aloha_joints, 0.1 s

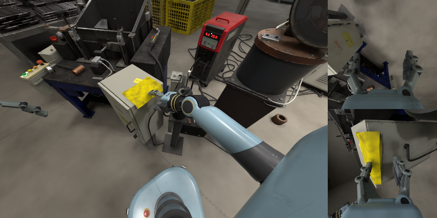R joints -19 -2 102 25 -28 -122, 435 -182 802, 82 21 -53, -52 -13 -85, 56. L joints 26 0 87 0 -112 0, 501 241 891, 0 0 -100, 0 100 0, 104. Torso joints 526. Camera 132 -40 1194, 48 -32 -82, -55 -84 0
[0.449, -0.001, 1.519, -0.002, -1.955, 0.000, 1.00, -0.328, -0.035, 1.783, 0.444, -0.495, -2.137, 0.54, 0.526]

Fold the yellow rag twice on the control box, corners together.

[0.449, -0.001, 1.518, -0.002, -1.955, 0.000, 1.00, -0.339, -0.036, 1.739, 0.727, -0.334, -2.406, 0.43, 0.526]
